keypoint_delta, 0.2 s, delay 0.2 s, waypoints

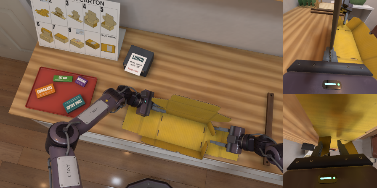R 326 1103 175, -72 63 30, -21 22 -95, 50. L 99 1095 290, 87 44 -20, -23 0 -97, 2. Base. Camera 2023, 0 95 32, 100 0 0

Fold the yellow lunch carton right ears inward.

R471502496500497501503499510 L500501499502499508499499500 B500500500
